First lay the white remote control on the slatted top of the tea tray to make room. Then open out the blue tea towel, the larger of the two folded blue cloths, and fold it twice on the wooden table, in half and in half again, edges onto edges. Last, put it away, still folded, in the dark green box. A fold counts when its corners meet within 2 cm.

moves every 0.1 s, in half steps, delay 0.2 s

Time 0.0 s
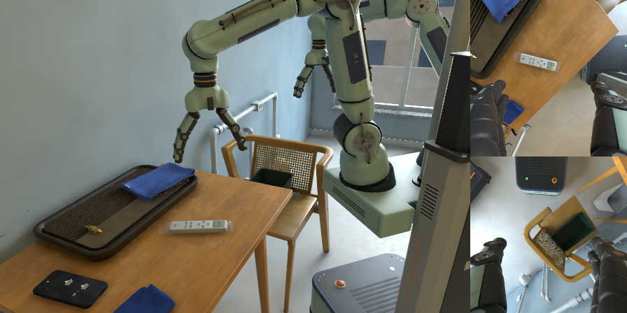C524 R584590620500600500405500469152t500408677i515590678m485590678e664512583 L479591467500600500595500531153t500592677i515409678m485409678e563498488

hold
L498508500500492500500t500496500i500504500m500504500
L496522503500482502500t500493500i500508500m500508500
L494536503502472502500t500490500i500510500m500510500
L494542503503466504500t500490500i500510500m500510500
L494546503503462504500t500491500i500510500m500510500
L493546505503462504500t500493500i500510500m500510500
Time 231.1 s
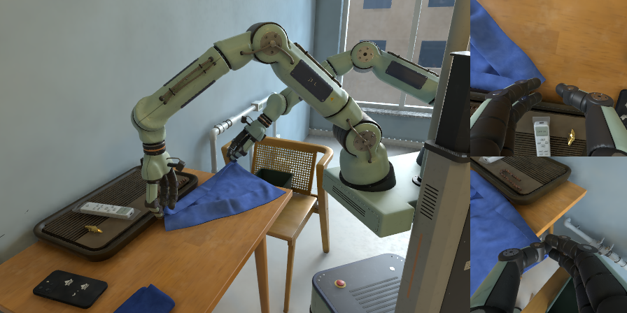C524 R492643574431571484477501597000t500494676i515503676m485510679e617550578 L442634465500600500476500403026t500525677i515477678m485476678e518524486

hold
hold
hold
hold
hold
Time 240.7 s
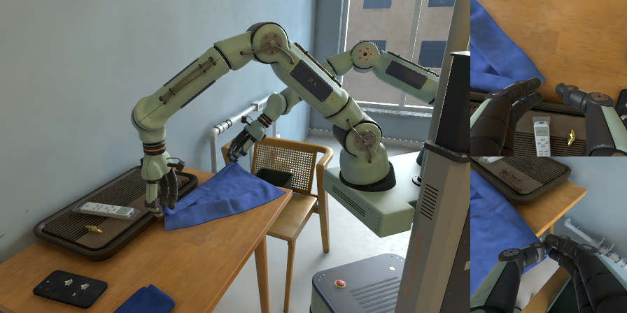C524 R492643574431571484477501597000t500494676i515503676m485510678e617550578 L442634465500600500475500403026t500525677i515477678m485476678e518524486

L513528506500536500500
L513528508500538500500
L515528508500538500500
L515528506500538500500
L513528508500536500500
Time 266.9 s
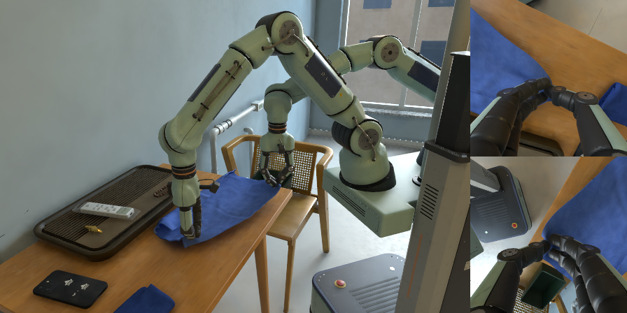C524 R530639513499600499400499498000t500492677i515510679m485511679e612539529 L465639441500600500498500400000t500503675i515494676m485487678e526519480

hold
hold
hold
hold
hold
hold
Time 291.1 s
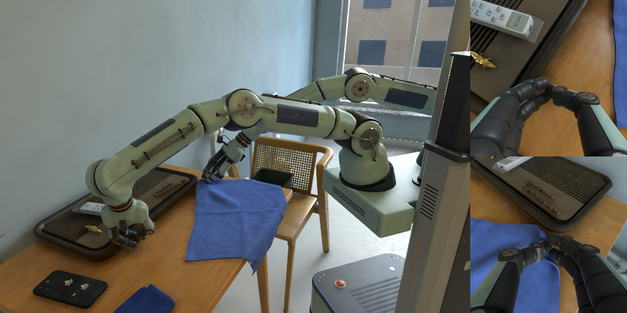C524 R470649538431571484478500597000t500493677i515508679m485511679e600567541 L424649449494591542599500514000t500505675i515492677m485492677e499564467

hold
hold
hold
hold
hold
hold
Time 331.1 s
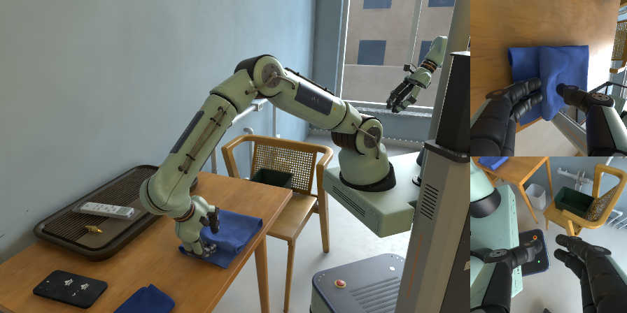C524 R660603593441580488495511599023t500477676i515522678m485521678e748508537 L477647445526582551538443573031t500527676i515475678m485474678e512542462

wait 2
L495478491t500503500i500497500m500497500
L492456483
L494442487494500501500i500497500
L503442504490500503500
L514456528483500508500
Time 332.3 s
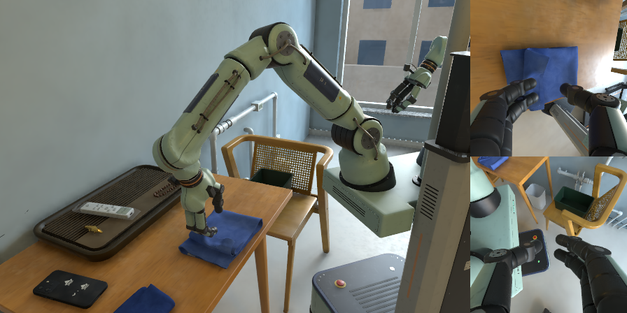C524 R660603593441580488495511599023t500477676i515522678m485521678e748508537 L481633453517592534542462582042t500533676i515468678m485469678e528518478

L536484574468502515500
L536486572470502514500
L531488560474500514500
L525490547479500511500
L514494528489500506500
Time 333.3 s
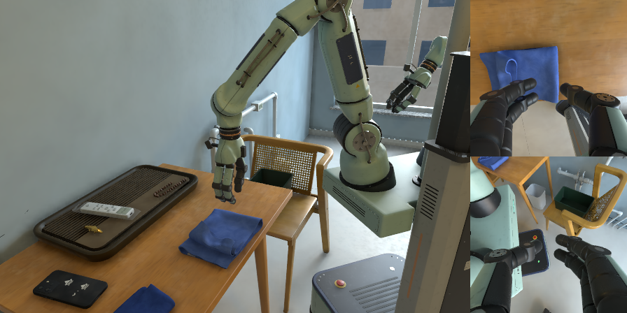C524 R660603593441580488495511599023t500477676i515522678m485521678e748508537 L493629475500600500546500589042t500533676i515468678m485469678e558500488

L499506496500516500500
L499512492500530500500
L496518488500544500500
L494522487500556500500
L496524482500560500500
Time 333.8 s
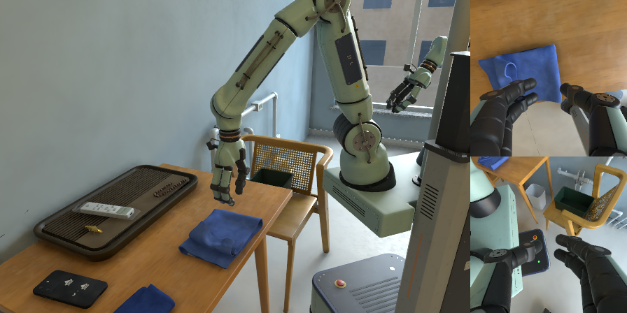C524 R660603593441580488495511599023t500477676i515522678m485521678e748508537 L493631474500600500558499581042t500533676i515468678m485469678e556500488

L496524482500562500500
L496524482500562500500
L496524484500562500500
L496524484500562502500
L496524484500562502500
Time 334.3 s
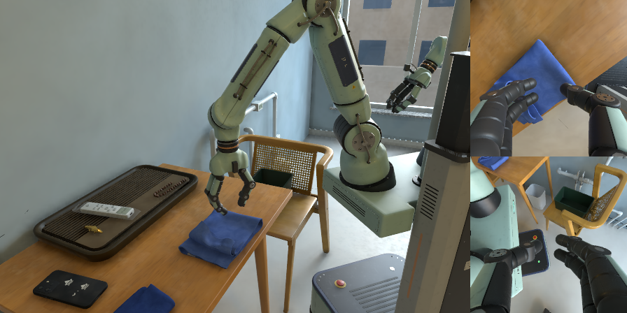C524 R660603593441580488495511599023t500477676i515522678m485521678e748508537 L492637470501600500592499539042t500533676i515468678m485469678e550503487

L496524484498562500500
L495528480498562500500
L495534478500562500500
L494536475500556500500
L493528477500546500500
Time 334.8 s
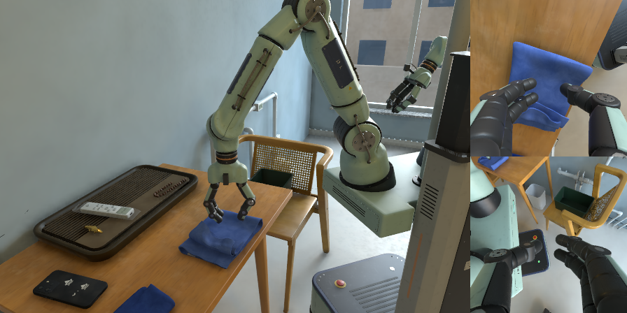C524 R660603593441580488495511599023t500477676i515522678m485521678e748508537 L490644466500600500599500484042t500533676i515468678m485469678e544506487

L493520477500534500500
L488510473
L485506468e486510486
L483502466
L483500466
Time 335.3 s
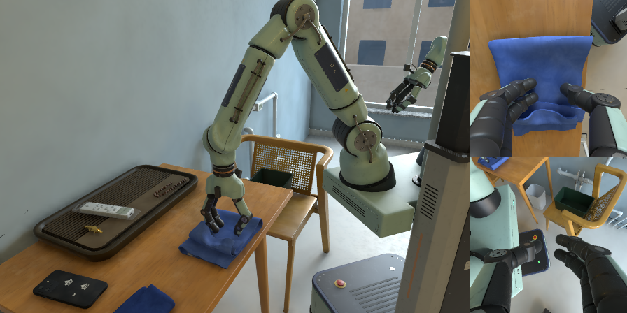C524 R660603593441580488495511599023t500477676i515522678m485521678e748508537 L488650459501600500589499455042t500533676i515468678m485469678e537510485

L483498468
L483496466
L483494466
L483492468
L483492468
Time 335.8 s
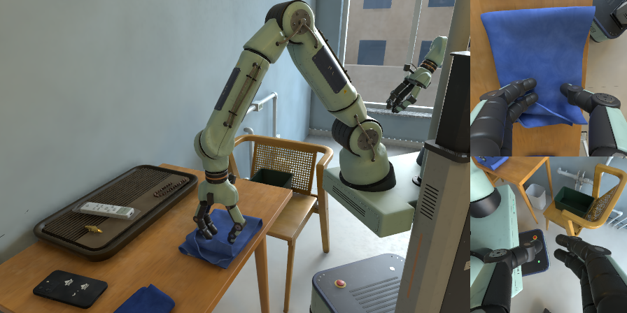C524 R660603593441580488495511599023t500477676i515522678m485521678e748508537 L484649450501600500589499455042t500533676i515468678m485469678e533513482

L486494472
L492498483
hold
hold
L492492489
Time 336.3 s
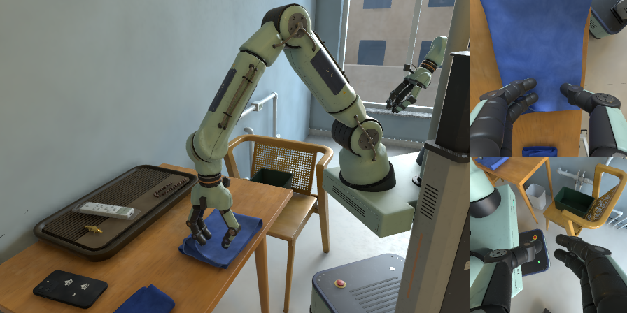C524 R660603593441580488495511599023t500477676i515522678m485521678e748508537 L480648444501600500589499455042t500533676i515468678m485469678e531515480

L485484478
L480474474
L483464480
L486448488
L494440497500498500500
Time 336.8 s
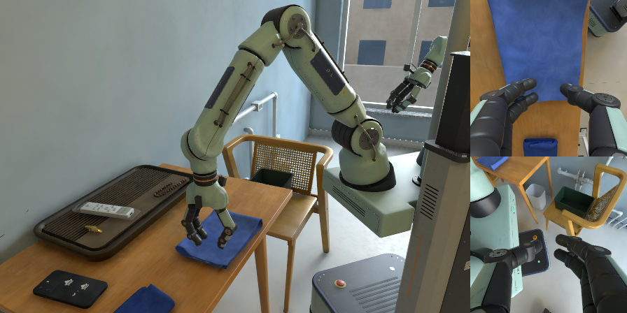C524 R660603593441580488495511599023t500477676i515522678m485521678e748508537 L477643440501600500589499455042t500533676i515468678m485469678e531515480

L502450512500482500500
L510468525500462500500
L517484538500446500500
L523492547500440500500
L525496551500438500500
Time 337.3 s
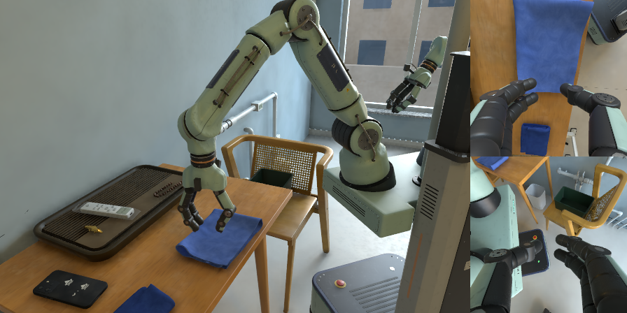C524 R660603593441580488495511599023t500477676i515522678m485521678e748508537 L478632443500600500597500477042t500533676i515468678m485469678e537510483

L525496551500438500500
L525496551500438500500
L526496553502438500500
L526496553502438500500
L523496551500438500500
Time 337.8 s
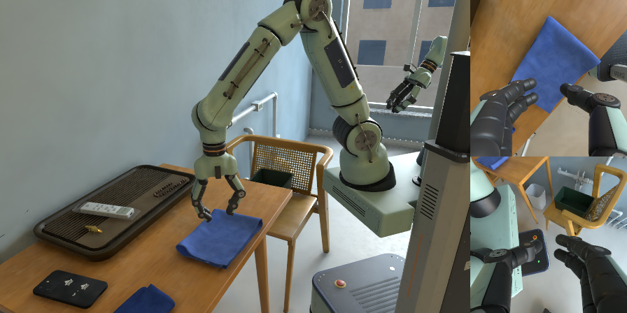C524 R660603593441580488495511599023t500477676i515522678m485521678e748508537 L484631457500600500595500532042t500533676i515468678m485469678e546505486

L525498551500438500500
L525498551500438500500
L525496549502440500500
L520496546502446500500
L515498532500460500500
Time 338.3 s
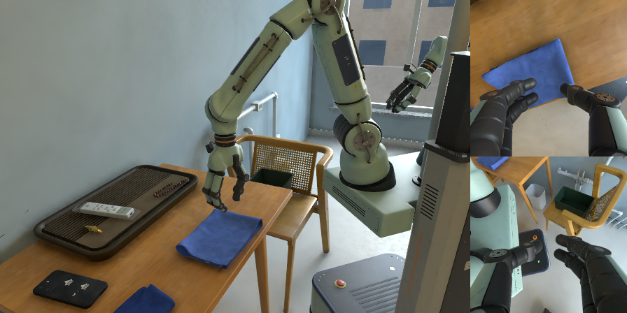C524 R660603593441580488495511599023t500477676i515522678m485521678e748508537 L490631469500600500568501574042t500533676i515468678m485469678e553501487

L511500521500474500500
hold
hold
hold
L500528502500498498500
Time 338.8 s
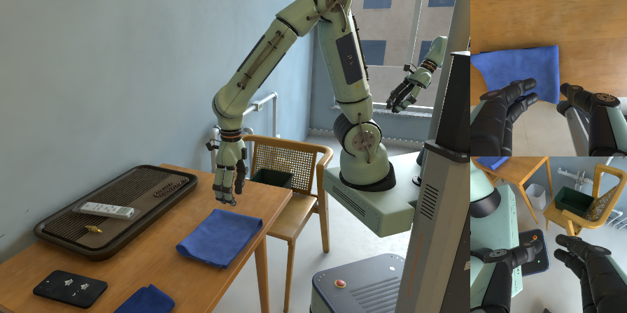C524 R660603593441580488495511599023t500477676i515522678m485521678e748508537 L493630475499600500546500589042t500533676i515468678m485469678e557500488

L500558502
L498576502
L498574500
L502562500
L502546500
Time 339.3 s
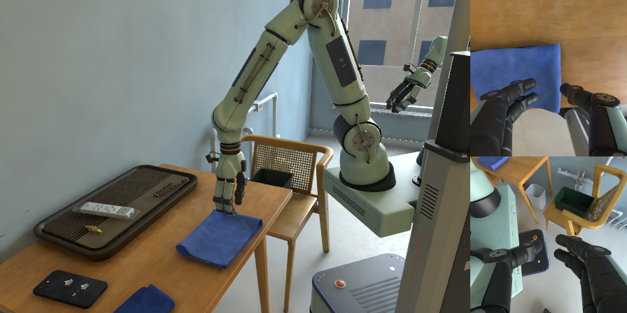C524 R660603593441580488495511599023t500477676i515522678m485521678e748508537 L493642475501600500545500589042t500533676i515468678m485469678e549503488

L500526500
hold
hold
hold
hold
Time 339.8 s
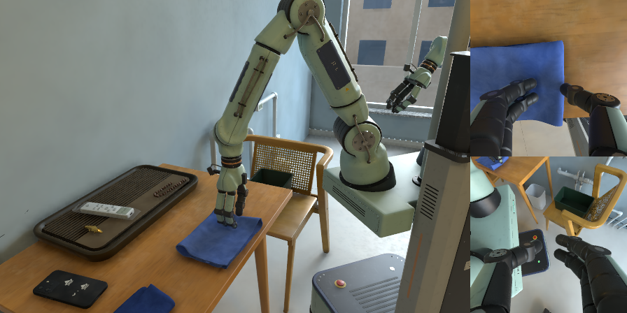C524 R660603593441580488495511599023t500477676i515522678m485521678e748508537 L493650475500600500545500589042t500533676i515468678m485469678e541507488

hold
L500502500
hold
hold
L500502500
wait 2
Lt500501500i500500499m500499500
Lt500501501
hold
Lt500499500i500501500m500501500
Lt500495500i500503501m500504501
L500502500t500494500
Lt500495500i500504500m500505500
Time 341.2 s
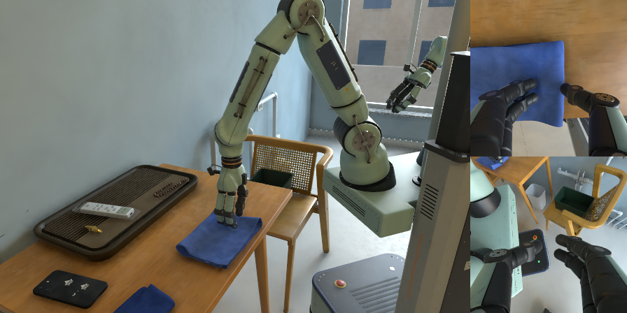C524 R660603593441580488495511599023t500477676i515522678m485521678e748508537 L493651475500600500545500589040t500532677i515469678m485469678e541507488

Lt500495500i500505500m500506500
L500504502t500495500i500505500m500506500
Lt500495500i500505500m500506500
Lt500495500i500505500m500507499
Lt500494500i500505500m500507499
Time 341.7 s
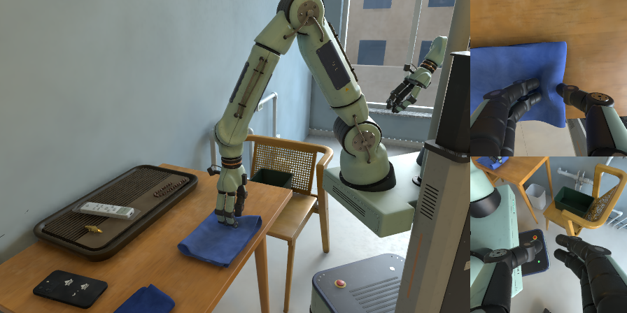C524 R660603593441580488495511599023t500477676i515522678m485521678e748508537 L493651475500600499545500589026t500524677i515475678m485476679e540507488

Lt500494500i500505500m500506500
Lt500494500i500505500m500505500
Lt500494500i500505500m500506500
Lt500494500i500505500m500506500
Lt500493499i500506499m500507499
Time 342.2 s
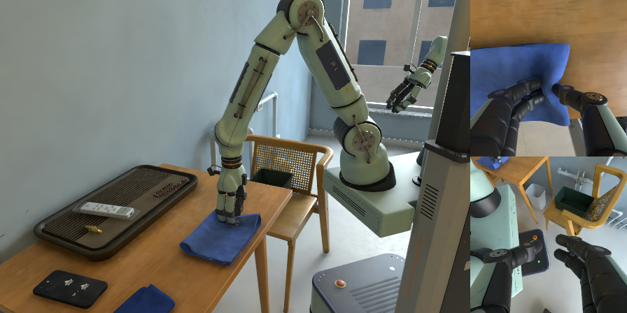C524 R660603593441580488495511599023t500477676i515522678m485521678e748508537 L493651475500600499546500589014t500517677i515480678m485482679e540507488

Lt500498499i500506500m500508499
Li500506500m500503499
Li500507500
Li500508499
Li500504499m500503499
Lt500493498i500506497m500506498
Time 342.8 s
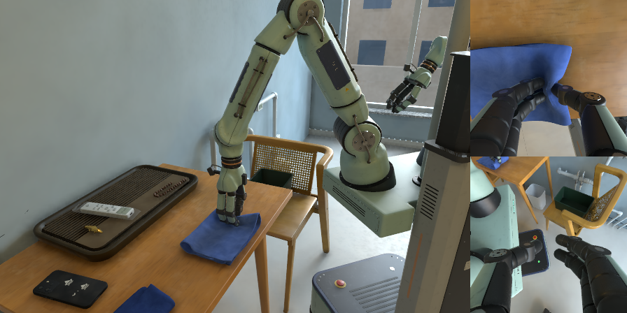C524 R660603593441580488495511599023t500477676i515522678m485521678e748508537 L493651475500600499546501589010t500516678i515484680m485484679e541507488

Lt500490496i500508496m500509497
Lt500487495i500510496m500511496
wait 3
L504486512
L505470523
L507458533
L505454534
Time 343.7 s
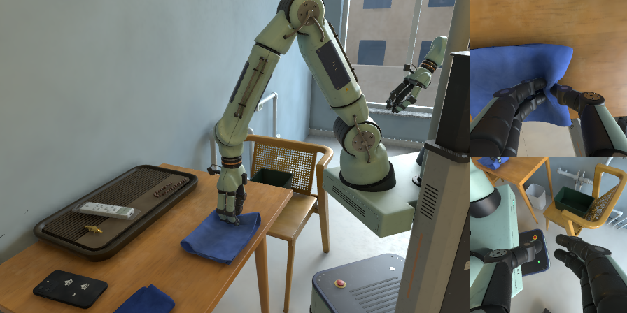C524 R660603593441580488495511599023t500477676i515522678m485521678e748508537 L494649477500600500545500589005t500514677i515487679m485486679e543506488

L505454534
L505454534
L506460531
L504468526
L502482514
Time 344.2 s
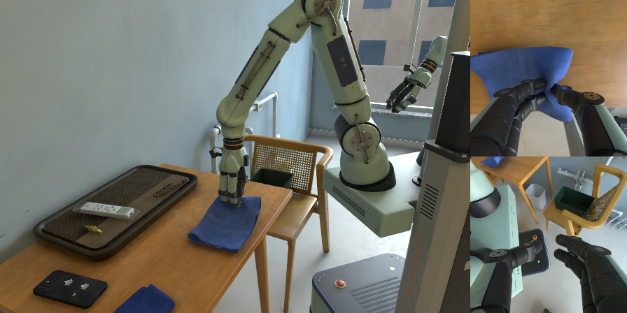C524 R660603593441580488495511599023t500477676i515522678m485521678e748508537 L495637485500600500545500589005t500514677i515487679m485486679e554501488

hold
hold
L500500500
hold
hold
L501496524502500500500
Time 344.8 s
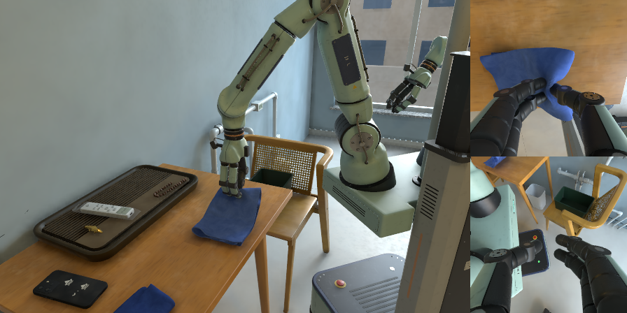C524 R660603593441580488495511599023t500477676i515522678m485521678e748508537 L496634488500600500545500589005t500514677i515487679m485486679e556500488

L505494552
L507490580
L509488594
L510488600
L510490600
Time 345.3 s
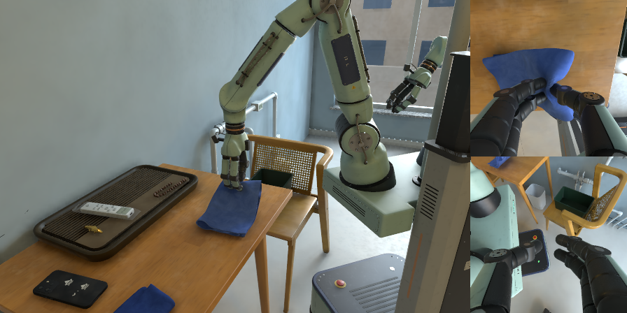C524 R660603593441580488495511599023t500477676i515522678m485521678e748508537 L497632502500600500545500589005t500514677i515487679m485486679e558499489

L510490602
L508488602
L508486602
L508488602
L510490602
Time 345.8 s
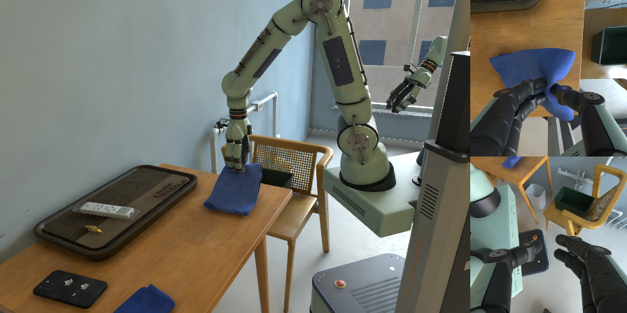C524 R660603593441580488495511599023t500477676i515522678m485521678e748508537 L499630526500600500545500589005t500514677i515487679m485486679e555500491

L510494600
L510504600
L509518598
L511534595
L512548589
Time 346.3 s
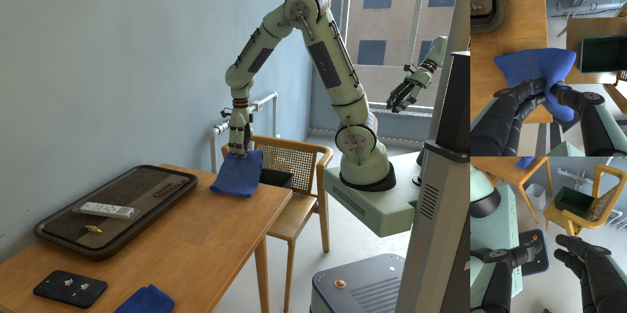C524 R660603593441580488495511599023t500477676i515522678m485521678e748508537 L502630555500600500545500589005t500514677i515487679m485486679e544505499

L511560581e436542551
L510568573e439548553
L513574565
L514578561
L515586550
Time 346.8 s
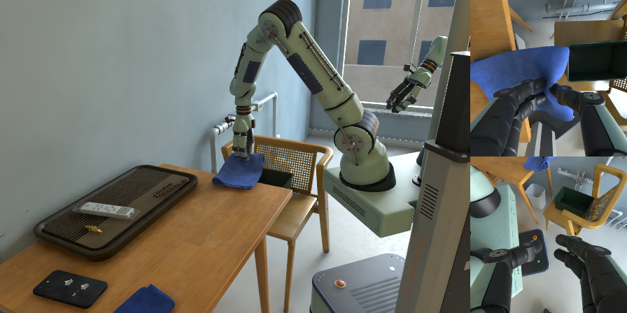C524 R660603593441580488495511599023t500477676i515522678m485521678e748508537 L505645575501600500545500589005t500514677i515487679m485486679e528516514

L516590542
L517592538
L517590538e468558563
L522586541e475560566
L525578549e483558569
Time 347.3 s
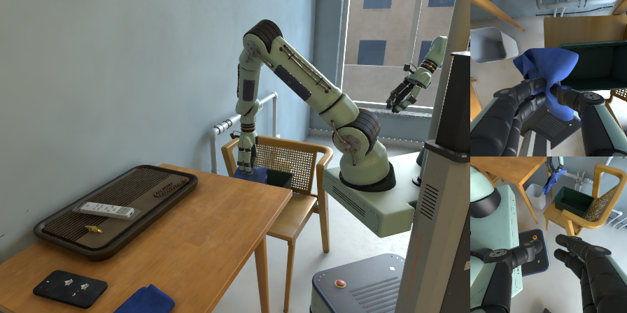C524 R660603593441580488495511599023t500477676i515522678m485521678e748508537 L509669587501600500545500589005t500514677i515487679m485486679e518530531

L530568556e496554571
L531558562e502552570
L533552566e507550568
L534548568
L536550570
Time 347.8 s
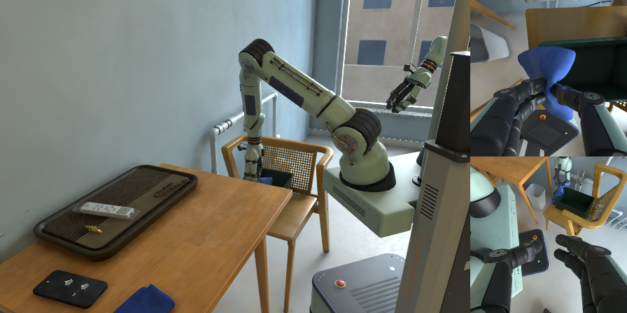C524 R660603593441580488495511599023t500477676i515522678m485521678e748508537 L517686602501600500545500589005t500514677i515487679m485486679e516545549

L536552568
L533556566
L531558564
L531560562
L531562560e519570550
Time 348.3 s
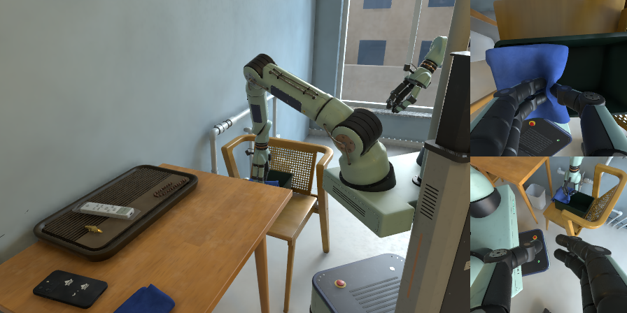C524 R660603593441580488495511599023t500477676i515522678m485521678e748508537 L525699618501600500545500589005t500514677i515487679m485486679e520557563

L530562558
L528562555
L526554553
L525548547
L520542542
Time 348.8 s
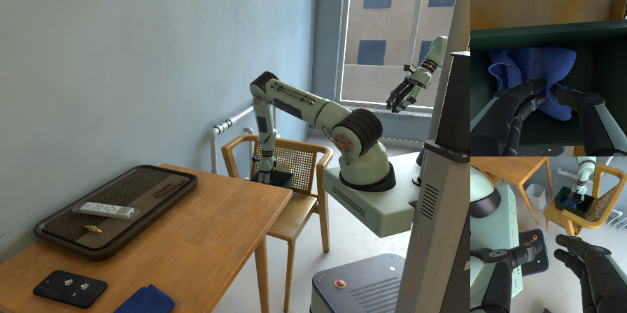C524 R660603593441580488495511599023t500477676i515522678m485521678e748508537 L534716634501600500545500589005t500514677i515487679m485486679e527578578

L517536534
L511520523
hold
hold
hold
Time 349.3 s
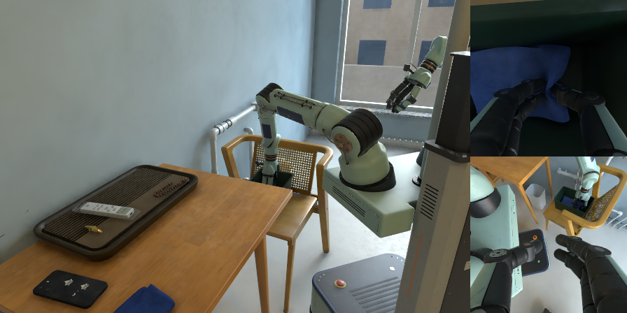C524 R660603593441580488495511599023t500477676i515522678m485521678e748508537 L537723641500600500545500589005t500514677i515487679m485486679e532587583

hold
hold
L500508500
L500514500
L500512500
hold
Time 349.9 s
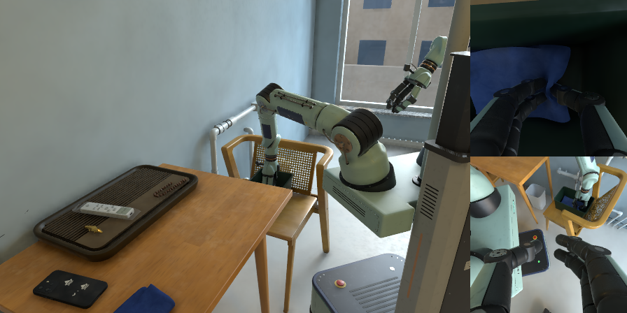C524 R660603593441580488495511599023t500477676i515522678m485521678e748508537 L537724641500600500545499589005t500514677i515487679m485486679e532587583

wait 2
Lt500492496i500507497m500506497
Lt500503499i500497499m500497499
Lt500514500i500486500m500487500
Lt500517500i500483500m500484500
Lt500516500i500485500m500485500
Lt500508500i500492500m500492500
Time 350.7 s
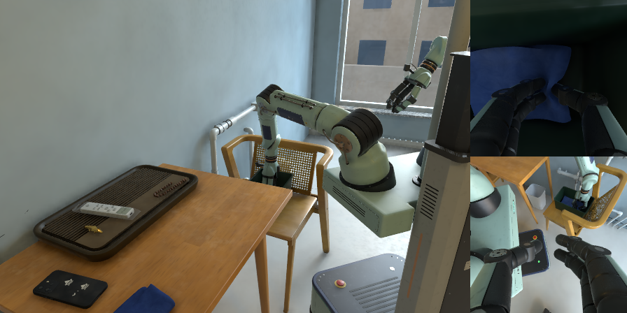C524 R660603593441580488495511599023t500477676i515522678m485521678e748508537 L537725641500600501545499589013t500518676i515483678m485483678e532589583

Lt500502500i500497500m500497500
hold
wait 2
L500474498
L497448496e488458488
L497424496
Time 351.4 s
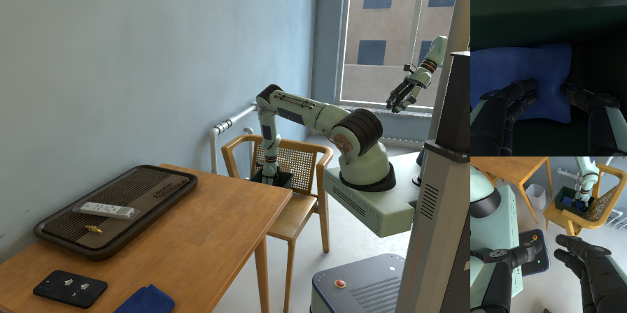C524 R660603593441580488495511599023t500477676i515522678m485521678e748508537 L537725641500600500545499589041t500532677i515469678m485469678e532587583

L497418494
L497412490
L495412480
L492410469e487422461
L488408459e483420452
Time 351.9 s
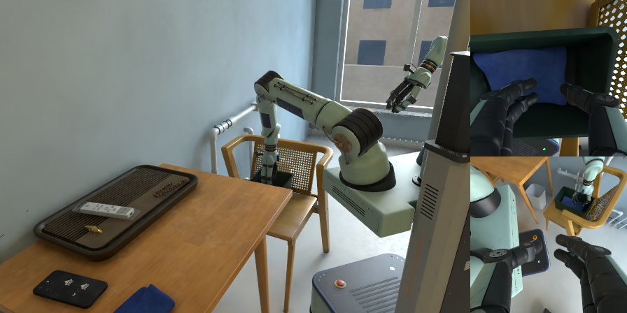C524 R660603593441580488495511599023t500477676i515522678m485521678e748508537 L536707640500600501545499589041t500532677i515469678m485469678e530573579

L485406450e484418446
L484408446e486418439
L484408446e489422437
L484410446e493426434
L484412446
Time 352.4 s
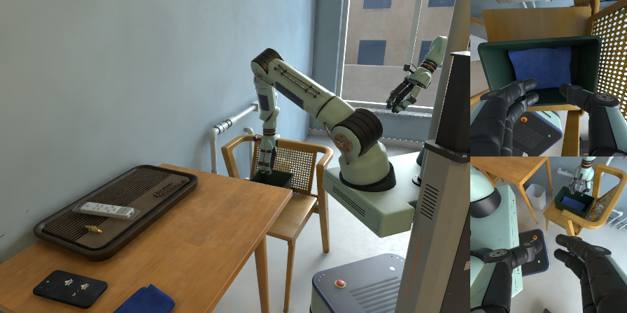C524 R660603593441580488495511599023t500477676i515522678m485521678e748508537 L533683629500600501545499589041t500532677i515469678m485469678e526551566

L485418450
L489436461
L492458473
L496480488
L499492496
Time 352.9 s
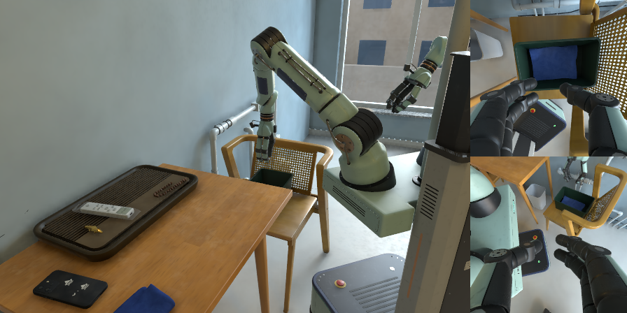C524 R660603593441580488495511599023t500477676i515522678m485521678e748507537 L530662616500600501545499589041t500532677i515469678m485469678e526533549

hold
L500500500
hold
L498504498498506500500t500496500i500504500m500504500
L498510498498516500500t500495500i500505500m500505500
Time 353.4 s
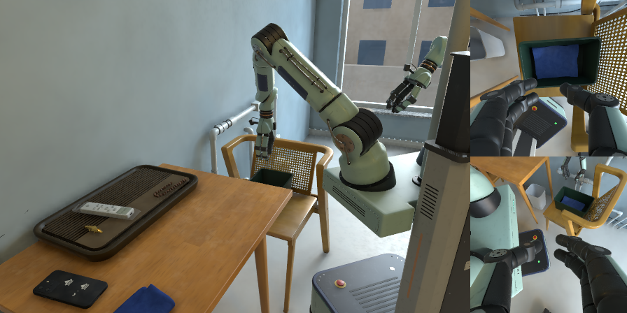C524 R660603593441580488495511599023t500477676i515522678m485521678e748507537 L529659615500600501545499589041t500532677i515469678m485469678e526531547

L495516497500532500500t500495500i500505500m500505500
L491522493500546500500t500495500i500505500m500505500
L489526491500554500500t500498500i500502500m500501500e477522495
L491530491500556500500t500495499i500504499m500504499
L491530491500558500500t500498500i500502500m500502500
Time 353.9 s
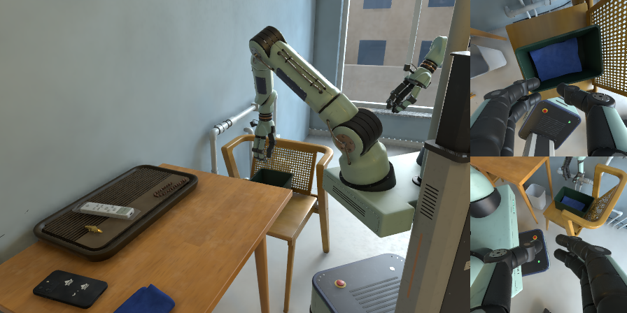C524 R660603593441580488495511599023t500477676i515522678m485521678e748507537 L528663613500600500567500574029t500526677i515475678m485475678e525533548

L491528491500558500500t500497499i500503499m500503499
L491528491500558500500t500501500i500500501m500500501
L491530491500558500500
L491530491500558500500m500500501
L491530493500558500500m500501500e477526495
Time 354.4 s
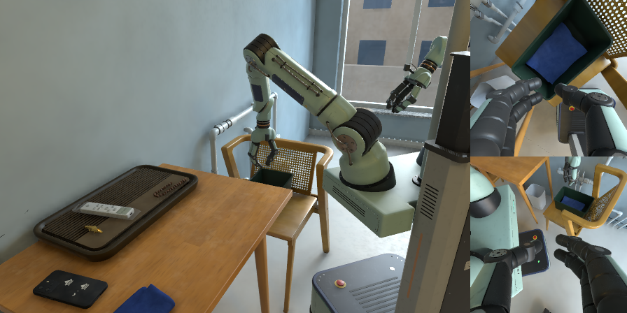C524 R660603593441580488495511599023t500477676i515522678m485521678e748508537 L525671611500600499595500531024t500523676i515478678m485477678e520539548

L491536491500556500500
L488550489500550500500
L486564490500546500500
L486578490500546500500
L487578492502540500500
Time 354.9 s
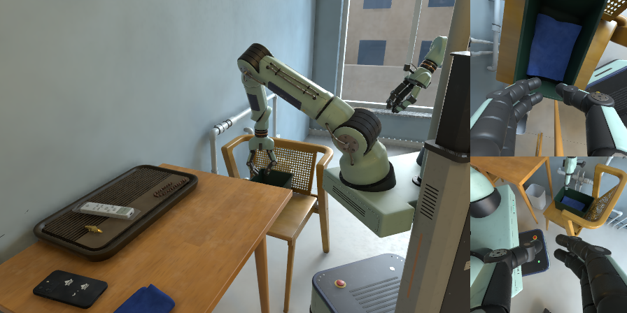C524 R660603593441580488495511599023t500477676i515522678m485521678e748508537 L522683609500600499598500478025t500524676i515477679m485478678e514549549

L489564493502532500500
L493542495500520500500
L497518496500510500500
hold
hold
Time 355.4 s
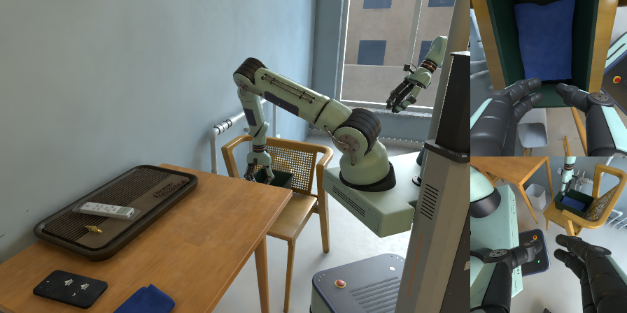C524 R660603593441580488495511599023t500477676i515522678m485521678e748508537 L520697607500600499589499455025t500524676i515477679m485478678e511558552

hold
L500518502t500499501i500502500m500502500
L500538502t500499500i500503499m500502499e493532511
L500552502t500496499i500505499m500505499e494542517
L500554502t500499500i500501500m500501500e496540517
